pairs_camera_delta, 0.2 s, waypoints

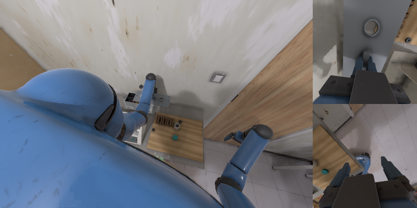R 516 265 693, 0 57 82, 79 50 -35, 94. L -39 -62 951, 0 57 82, -22 80 -56, 16. Base. Head 38 55. Camera 936, 0 -57 -82

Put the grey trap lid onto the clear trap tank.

R: position x=+0 y=+0 z=+0 | L: position x=-33 y=-7 z=+4 rotation rx=+0.1 ry=-0.2 rz=+0.0 grip=-16 | base forward=+0 left=+0 turn_left=+0.0
